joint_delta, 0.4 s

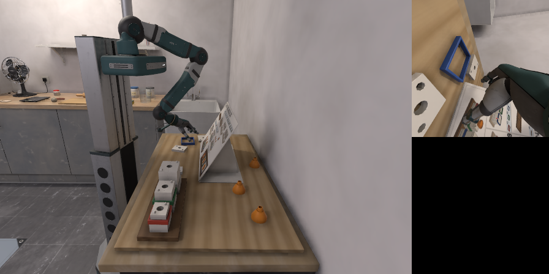R joints -41 102 123 -103 -55, 289 171 83, 70 -5 -72, 15 99 8, 62, tips 14 -6 125, 15 100 126, 6 44 74. Torso joints 985. Base. Camera 626 -952 528, -21 91 -36, 97 24 2

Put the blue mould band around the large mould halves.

R398513459512426499t500500500i500500500m500500499 B500500500
